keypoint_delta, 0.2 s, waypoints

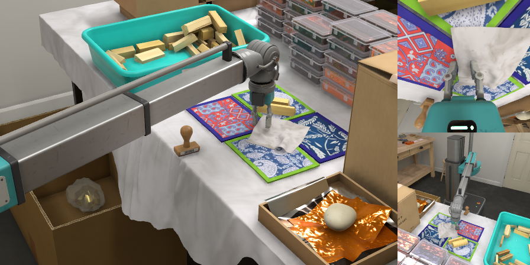R 164 865 1446, 4 100 -2, 92 -5 -38, 24. Camera 888, 0 53 85, 100 1 0

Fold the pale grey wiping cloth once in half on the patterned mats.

R500495500
